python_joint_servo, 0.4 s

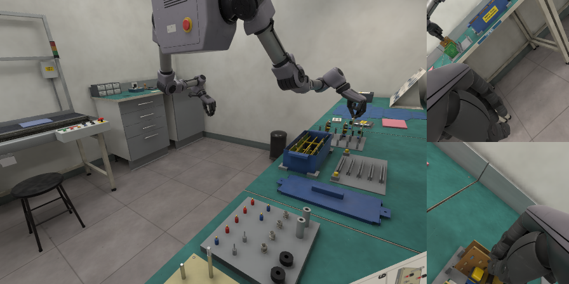R joints 32 13 52 -29 -76 84, 565 -511 125, 1 -5 -100, 9 -99 5, 0, tips 15 41 124, 21 51 126, 5 51 124, -12 41 57, -27 39 53. L joints 8 26 86 68 -96 -95, 407 324 72, 5 -9 -99, 10 99 -9, 8, tips 15 -35 124, 21 -58 125, 5 -58 125, -11 -40 66, -27 -38 59. Torso joints 584. Base. Camera -670 -659 427, 69 62 -36, 65 -76 -6
right.servo_j([0.551, 0.229, 0.900, -0.504, -1.335, 1.459])
right.gripper.move(0.000)
right.move_thumb(0.015, 0.041, 0.124)
right.move_index(0.021, 0.051, 0.126)
right.move_middle(0.005, 0.051, 0.124)
right.move_ring(-0.012, 0.041, 0.057)
right.move_little(-0.027, 0.039, 0.053)
left.servo_j([0.141, 0.455, 1.493, 1.190, -1.671, -1.659])
left.gripper.move(0.008)
left.move_thumb(0.015, -0.035, 0.124)
left.move_index(0.021, -0.058, 0.125)
left.move_middle(0.005, -0.058, 0.125)
left.move_ring(-0.011, -0.040, 0.066)
left.move_little(-0.027, -0.038, 0.059)
torso.move(0.584)
base.move(0.000, 0.000, 0.000)

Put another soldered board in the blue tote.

right.servo_j([0.508, 0.247, 1.121, -0.468, -1.494, 1.372])
right.move_thumb(0.020, 0.074, 0.105)
right.move_index(0.019, 0.031, 0.117)
right.move_middle(0.005, 0.036, 0.115)
right.move_ring(-0.012, 0.043, 0.055)
right.move_little(-0.027, 0.039, 0.051)
left.servo_j([0.140, 0.455, 1.494, 1.191, -1.671, -1.659])
left.move_thumb(0.015, -0.036, 0.124)
left.move_index(0.021, -0.059, 0.125)
left.move_little(-0.028, -0.038, 0.059)
